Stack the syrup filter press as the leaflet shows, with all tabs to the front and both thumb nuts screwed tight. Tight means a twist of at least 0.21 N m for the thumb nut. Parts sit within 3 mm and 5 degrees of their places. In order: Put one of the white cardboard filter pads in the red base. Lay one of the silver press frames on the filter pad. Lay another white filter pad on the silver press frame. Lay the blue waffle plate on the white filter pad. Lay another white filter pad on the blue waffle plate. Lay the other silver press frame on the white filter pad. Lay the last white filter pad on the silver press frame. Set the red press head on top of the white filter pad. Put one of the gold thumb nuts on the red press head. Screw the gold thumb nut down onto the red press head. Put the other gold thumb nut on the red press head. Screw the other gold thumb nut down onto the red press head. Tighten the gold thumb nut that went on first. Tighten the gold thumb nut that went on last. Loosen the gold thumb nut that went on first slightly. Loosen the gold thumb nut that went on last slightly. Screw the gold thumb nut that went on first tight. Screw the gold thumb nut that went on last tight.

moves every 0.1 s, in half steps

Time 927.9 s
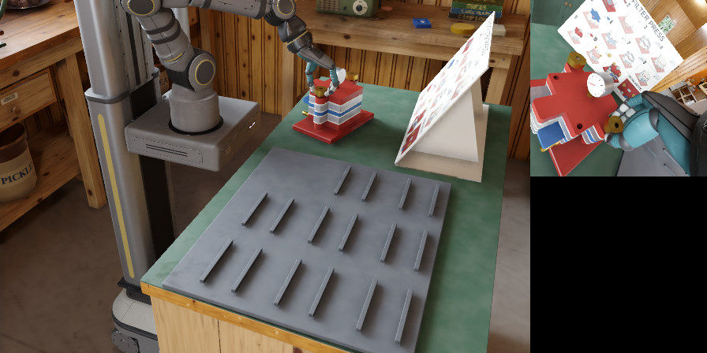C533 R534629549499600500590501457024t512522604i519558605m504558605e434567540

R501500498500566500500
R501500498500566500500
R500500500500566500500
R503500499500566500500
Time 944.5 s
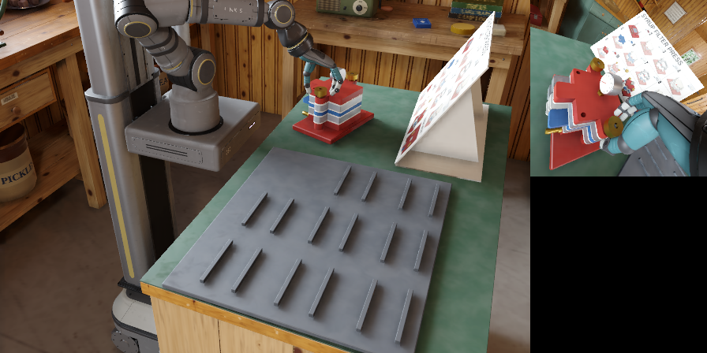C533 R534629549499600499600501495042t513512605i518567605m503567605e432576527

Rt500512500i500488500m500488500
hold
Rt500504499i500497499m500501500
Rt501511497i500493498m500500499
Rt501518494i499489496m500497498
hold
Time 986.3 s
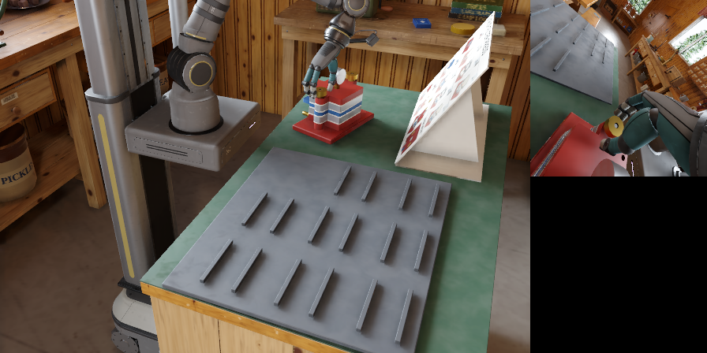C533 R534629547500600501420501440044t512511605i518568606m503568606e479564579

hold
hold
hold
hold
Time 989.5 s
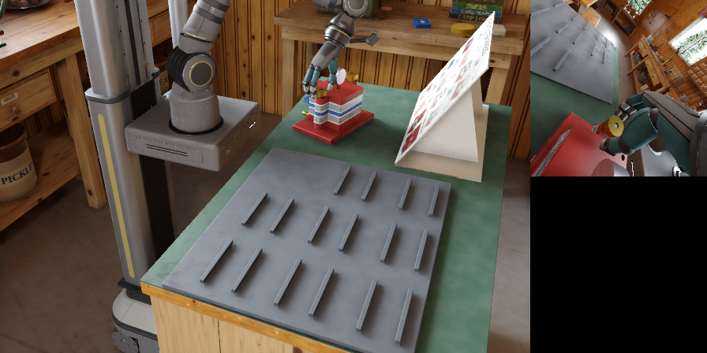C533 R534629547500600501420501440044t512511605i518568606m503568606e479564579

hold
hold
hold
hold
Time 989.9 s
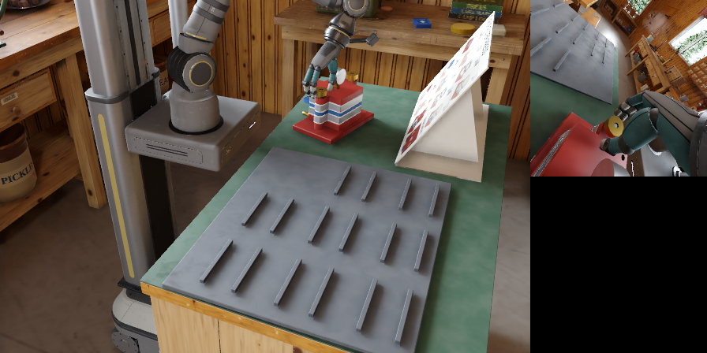C533 R534629547500600501420501440044t512511605i518568606m503568606e479564579

hold
hold
hold
hold
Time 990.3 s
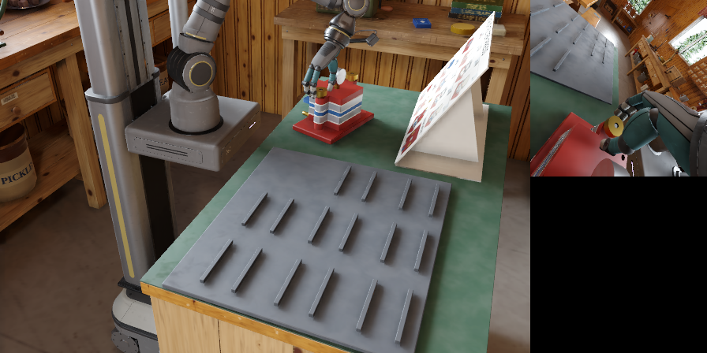C533 R534629547500600501420501440044t512511605i518568606m503568606e479564579

hold
hold
hold
hold
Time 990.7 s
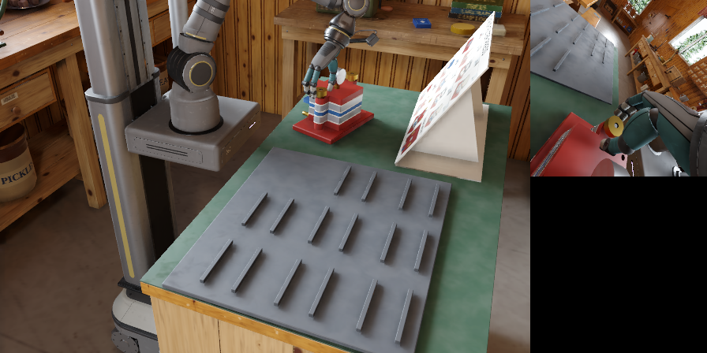C533 R534629547500600501420501440044t512511605i518568606m503568606e479564579

hold
hold
hold
hold
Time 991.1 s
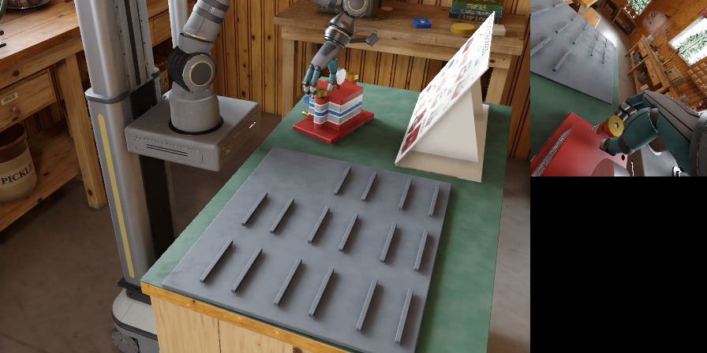C533 R534629547500600501420501440044t512511605i518568606m503568606e479564579

hold
hold
hold
hold
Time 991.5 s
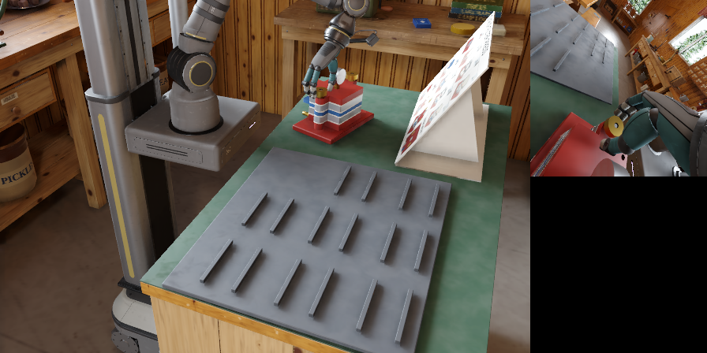C533 R534629547500600501420501440044t512511605i518568606m503568606e479564579

hold
hold
hold
hold
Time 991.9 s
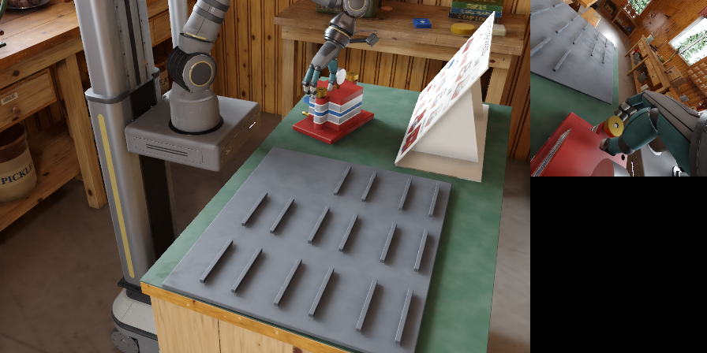C533 R534629547500600501420501440044t512511605i518568606m503568606e479564579

hold
hold
hold
hold
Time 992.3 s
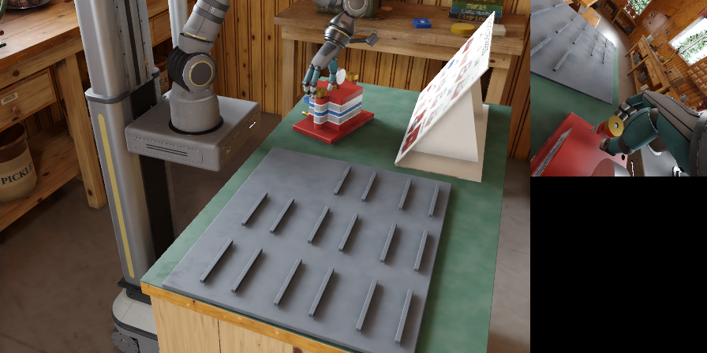C533 R534629547500600501420501440044t512511605i518568606m503568606e479564579

hold
hold
hold
hold
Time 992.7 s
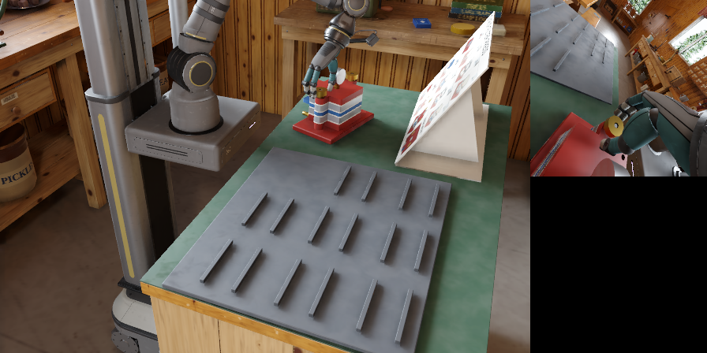C533 R534629547500600501420501440044t512511605i518568606m503568606e479564579

hold
hold
hold
hold
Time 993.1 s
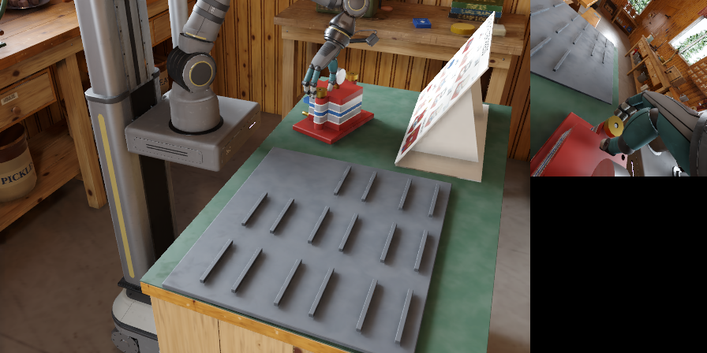C533 R534629547500600501420501440044t512511605i518568606m503568606e479564579

hold
hold
hold
hold
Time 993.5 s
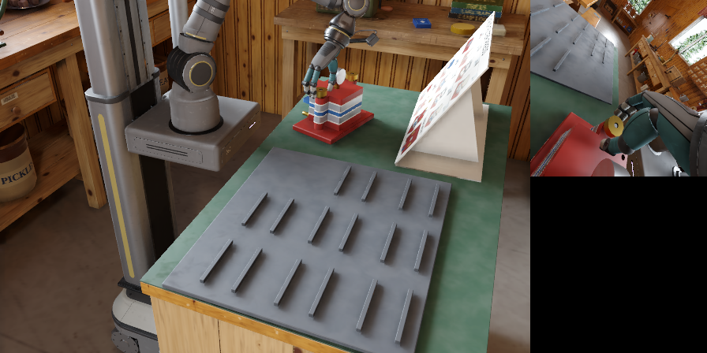C533 R534629547500600501420501440044t512511605i518568606m503568606e479564579

hold
hold
hold
hold
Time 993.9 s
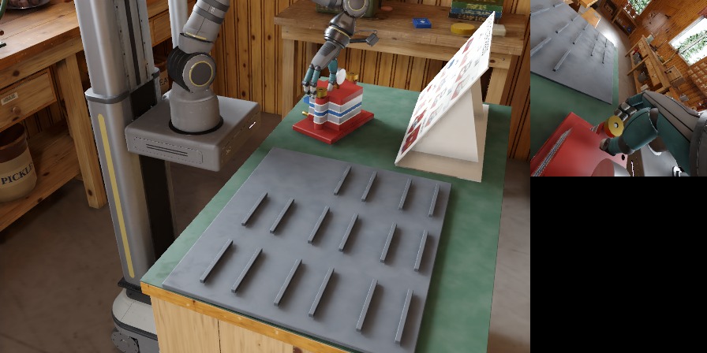C533 R534629547500600501420501440044t512511605i518568606m503568606e479564579

hold
hold
hold
hold
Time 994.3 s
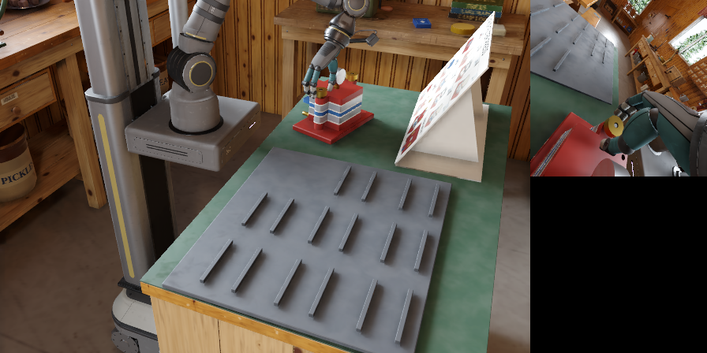C533 R534629547500600501420501440044t512511605i518568606m503568606e479564579

hold
hold
hold
hold
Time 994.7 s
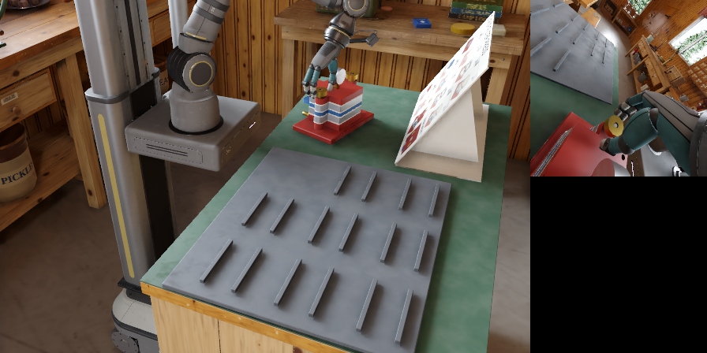C533 R534629547500600501420501440044t512511605i518568606m503568606e479564579

hold
hold
hold
hold
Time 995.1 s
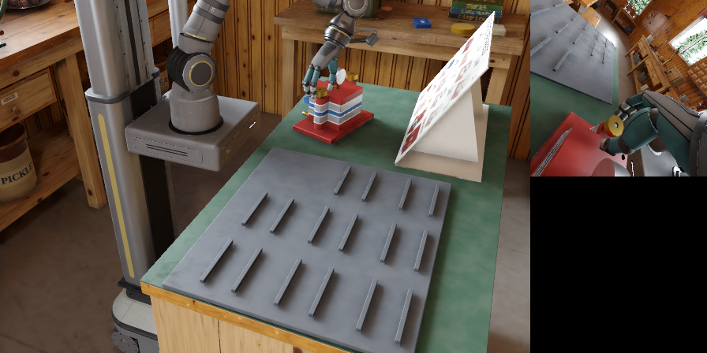C533 R534629547500600501420501440044t512511605i518568606m503568606e479564579

hold
hold
hold
hold
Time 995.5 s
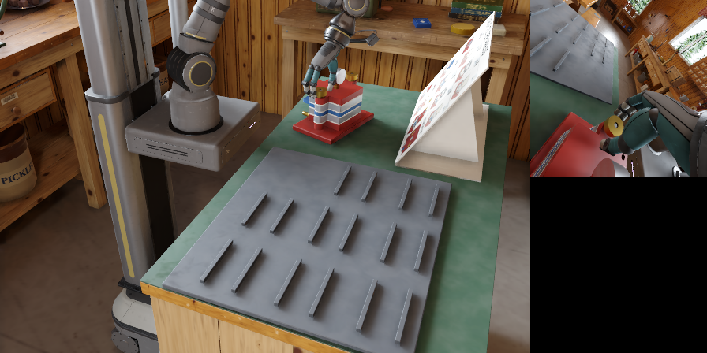C533 R534629547500600501420501440044t512511605i518568606m503568606e479564579

hold
hold
hold
hold
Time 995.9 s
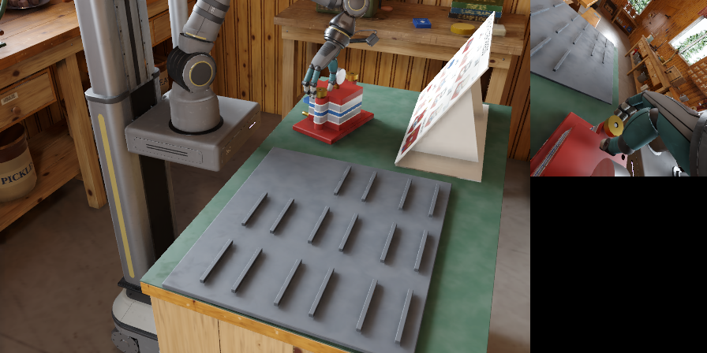C533 R534629547500600501420501440044t512511605i518568606m503568606e479564579

hold
hold
hold
hold
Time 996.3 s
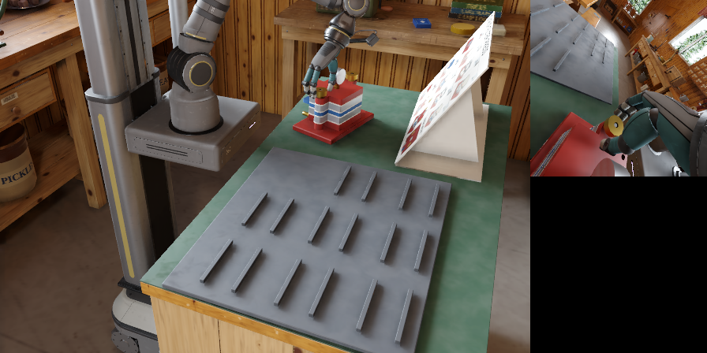C533 R534629547500600501420501440044t512511605i518568606m503568606e479564579

hold
hold
hold
hold
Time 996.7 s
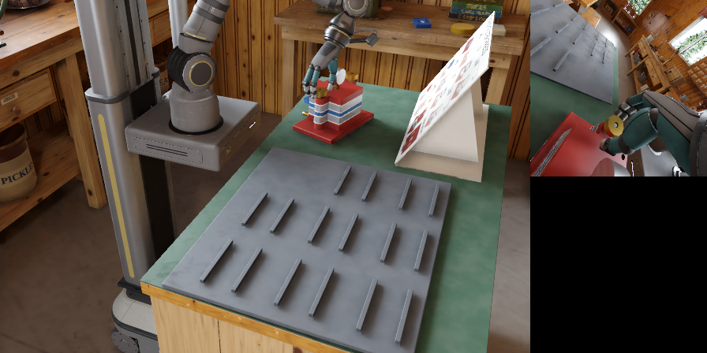C533 R534629547500600501420501440044t512511605i518568606m503568606e479564579

hold
hold
hold
hold
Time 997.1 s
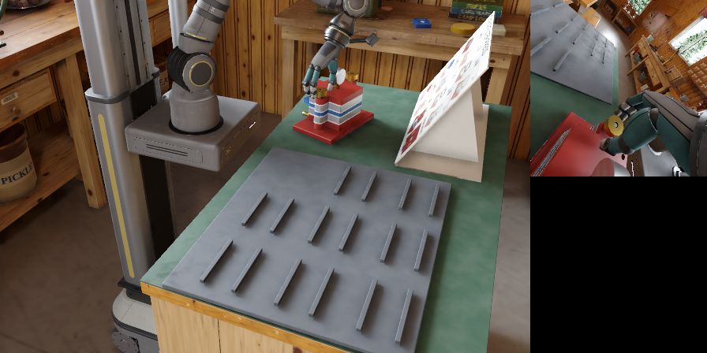C533 R534629547500600501420501440044t512511605i518568606m503568606e479564579

hold
hold
hold
hold
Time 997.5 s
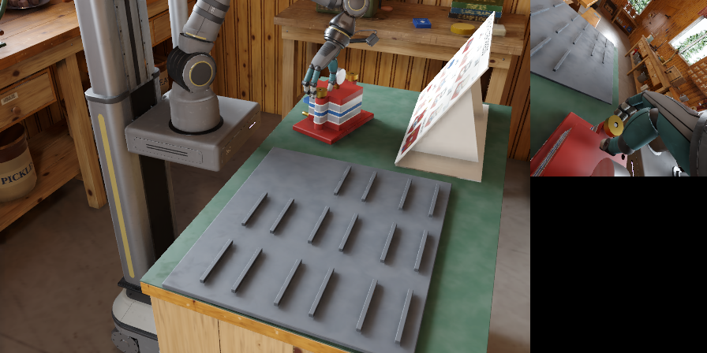C533 R534629547500600501420501440044t512511605i518568606m503568606e479564579

hold
hold
hold
hold
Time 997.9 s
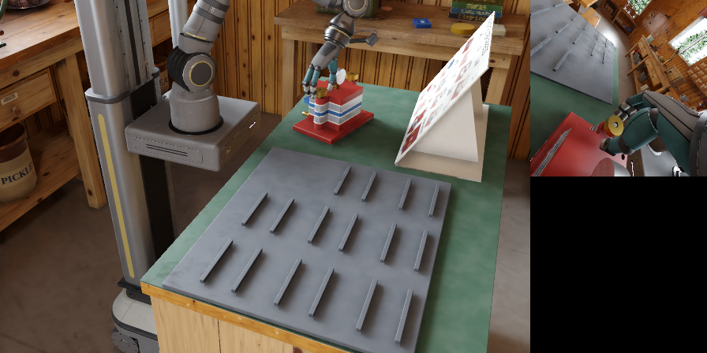C533 R534629547500600501420501440044t512511605i518568606m503568606e479564579

hold
hold
hold
hold
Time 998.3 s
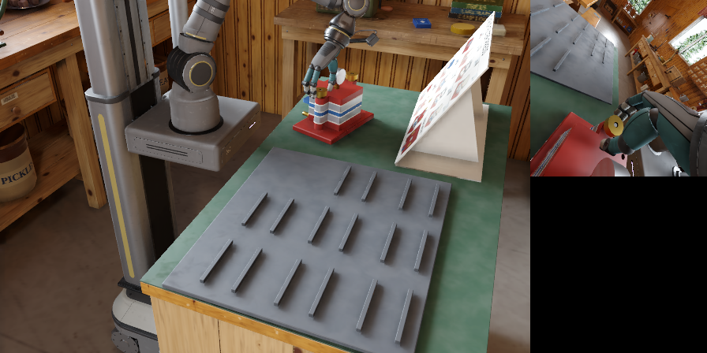C533 R534629547500600501420501440044t512511605i518568606m503568606e479564579

hold
hold
hold
hold
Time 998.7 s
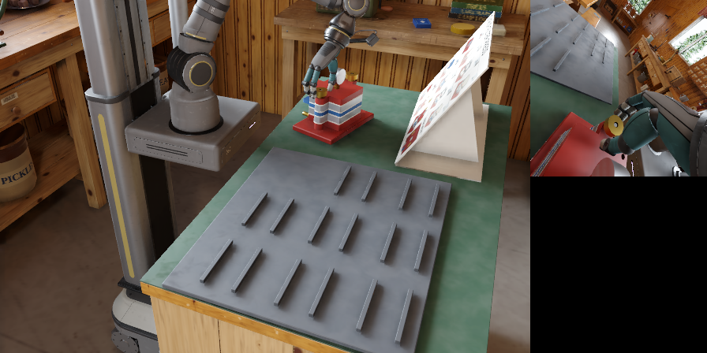C533 R534629547500600501420501440044t512511605i518568606m503568606e479564579

hold
hold
hold
hold
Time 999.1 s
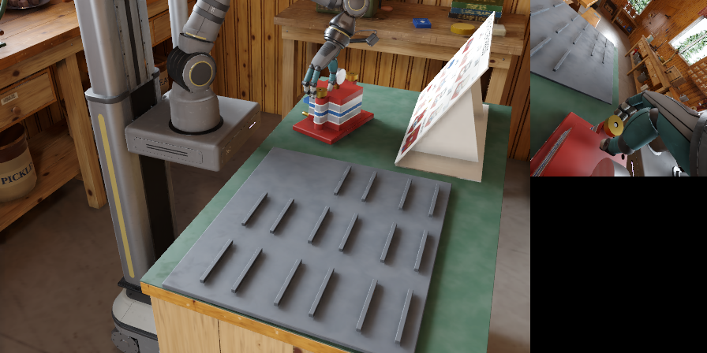C533 R534629547500600501420501440044t512511605i518568606m503568606e479564579

hold
hold
hold
hold
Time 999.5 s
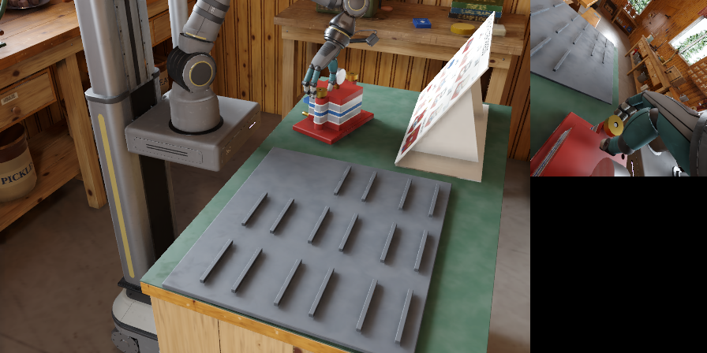C533 R534629547500600501420501440044t512511605i518568606m503568606e479564579

hold
hold
hold
hold
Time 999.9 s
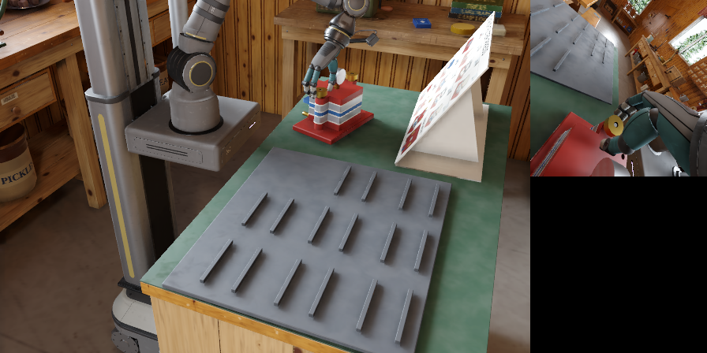C533 R534629547500600501420501440044t512511605i518568606m503568606e479564579

hold
hold
hold
hold
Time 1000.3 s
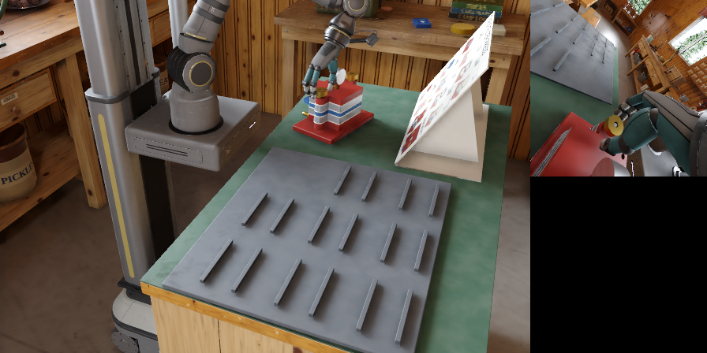C533 R534629547500600501420501440044t512511605i518568606m503568606e479564579

hold
hold
hold
hold
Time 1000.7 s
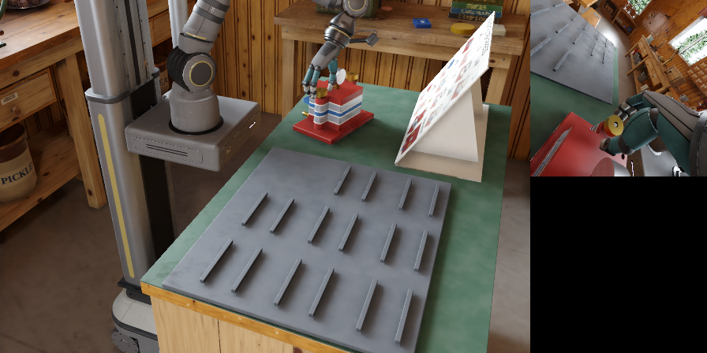C533 R534629547500600501420501440044t512511605i518568606m503568606e479564579

hold
hold
hold
hold
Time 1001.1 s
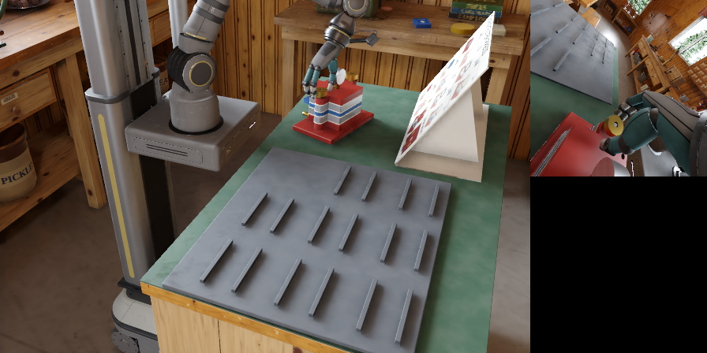C533 R534629547500600501420501440044t512511605i518568606m503568606e479564579

hold
hold
hold
hold
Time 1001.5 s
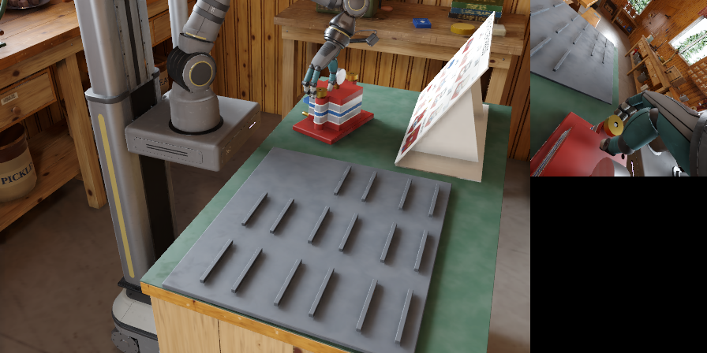C533 R534629547500600501420501440044t512511605i518568606m503568606e479564579

hold
hold
hold
hold
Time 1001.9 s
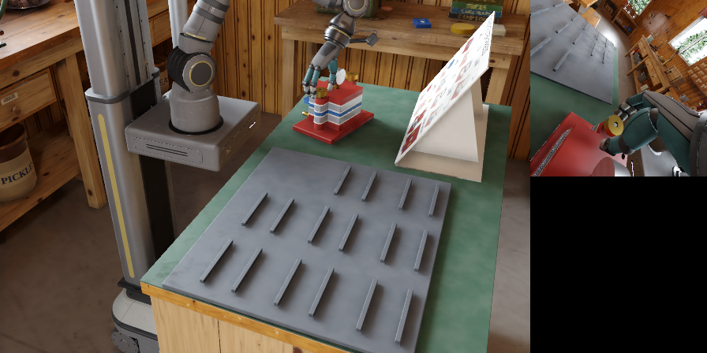C533 R534629547500600501420501440044t512511605i518568606m503568606e479564579

hold
hold
hold
hold
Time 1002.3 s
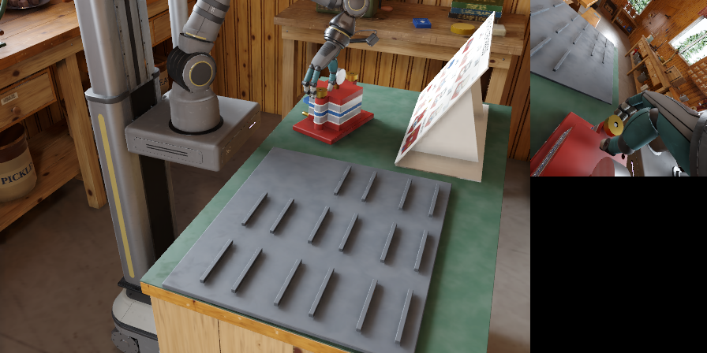C533 R534629547500600501420501440044t512511605i518568606m503568606e479564579

hold
hold
hold
hold
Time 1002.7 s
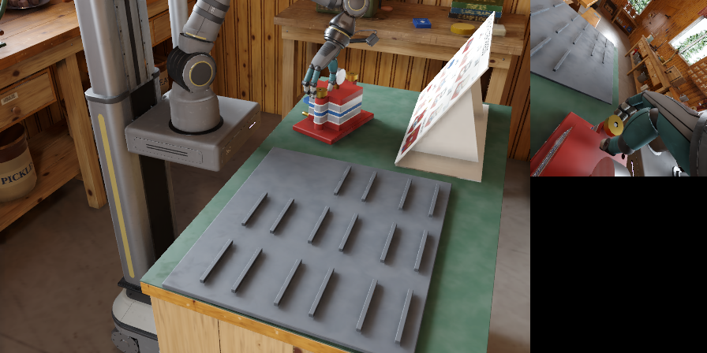C533 R534629547500600501420501440044t512511605i518568606m503568606e479564579

hold
hold
hold
hold
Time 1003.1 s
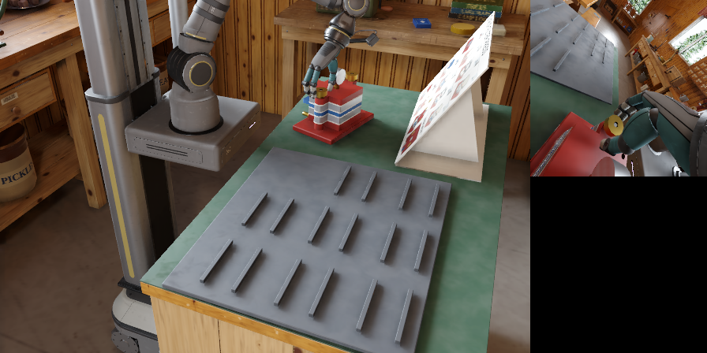C533 R534629547500600501420501440044t512511605i518568606m503568606e479564579

hold
hold
hold
hold
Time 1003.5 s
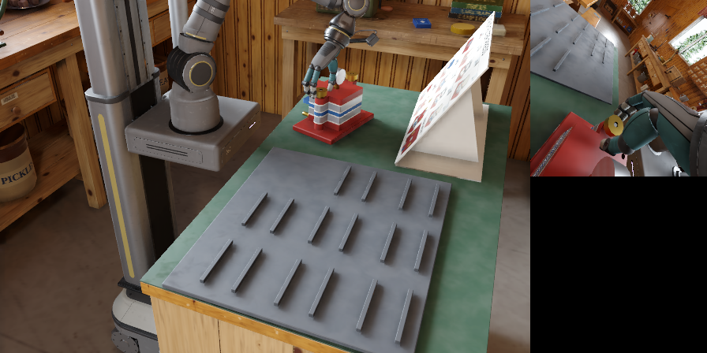C533 R534629547500600501420501440044t512511605i518568606m503568606e479564579

hold
hold
hold
hold
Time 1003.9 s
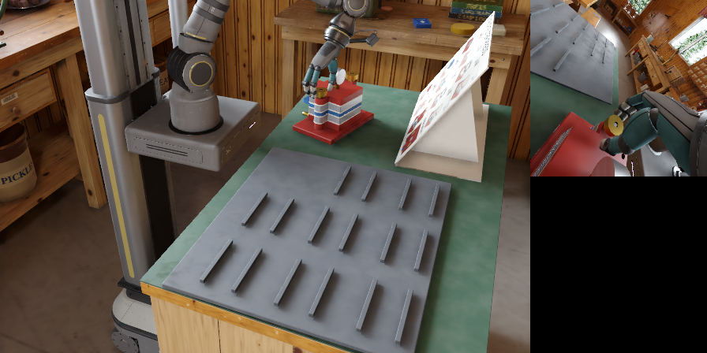C533 R534629547500600501420501440044t512511605i518568606m503568606e479564579

hold
hold
hold
hold
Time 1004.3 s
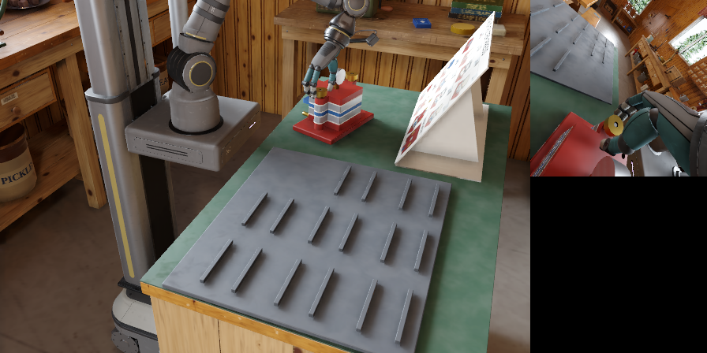C533 R534629547500600501420501440044t512511605i518568606m503568606e479564579

hold
hold
hold
hold
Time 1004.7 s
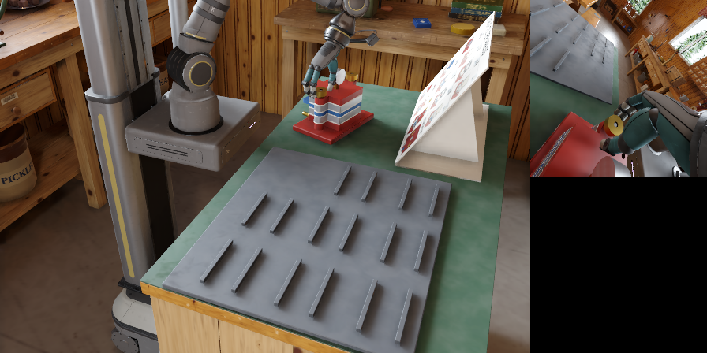C533 R534629547500600501420501440044t512511605i518568606m503568606e479564579

hold
hold
hold
hold
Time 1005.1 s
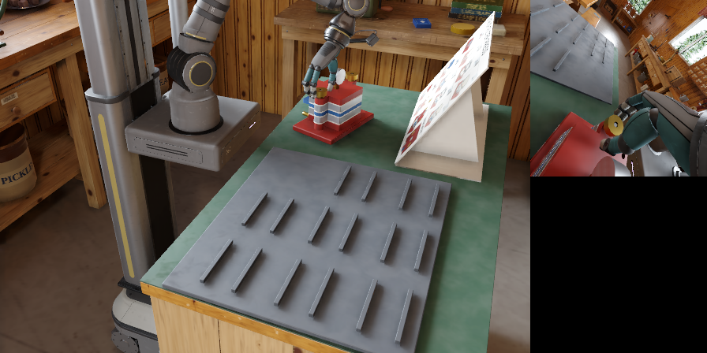C533 R534629547500600501420501440044t512511605i518568606m503568606e479564579

hold
hold
hold
hold
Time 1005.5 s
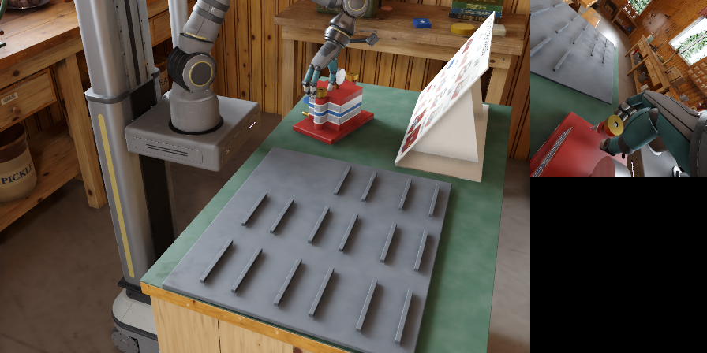C533 R534629547500600501420501440044t512511605i518568606m503568606e479564579

hold
hold
hold
hold
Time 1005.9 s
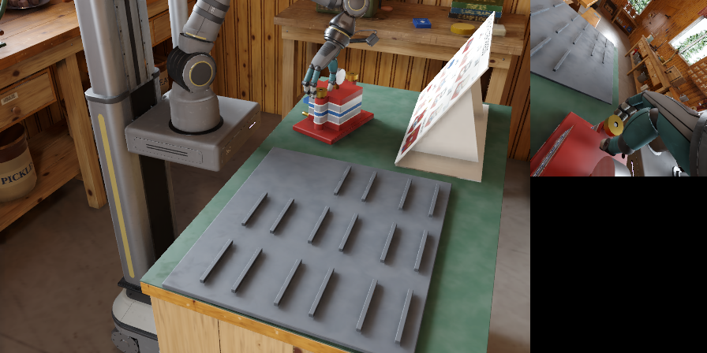C533 R534629547500600501420501440044t512511605i518568606m503568606e479564579

hold
hold
hold
hold
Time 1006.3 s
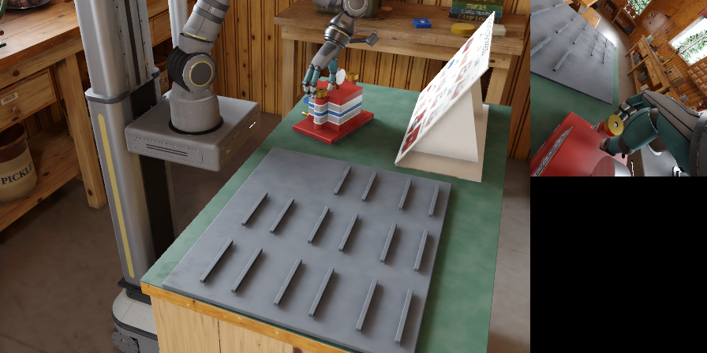C533 R534629547500600501420501440044t512511605i518568606m503568606e479564579

hold
hold
hold
hold
